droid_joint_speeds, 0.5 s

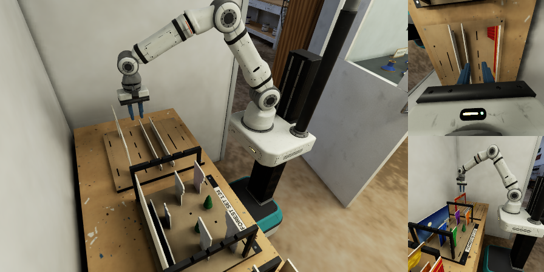R joints 15 30 90 0 60 -102, 615 -146 280, 0 0 -100, 100 -4 0, 26. Torso joints 580. Base. Camera 776 647 816, -41 -66 -63, -87 49 6

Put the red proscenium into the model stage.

[0.20, 0.44, -0.58, 0.00, 0.14, -0.20, 0.76, 0.000, 0.000, 0.000, 0.000]
